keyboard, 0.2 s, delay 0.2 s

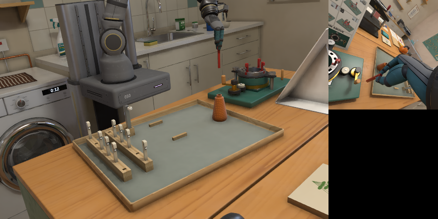R 182 197 1102, 0 100 -1, 13 -1 -99, 1, tips 13 30 105, 13 50 106, 5 38 54. Base. Camera 1264, -3 36 93, 100 9 0

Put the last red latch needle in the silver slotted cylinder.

> d33 f6 w25 q10 x1
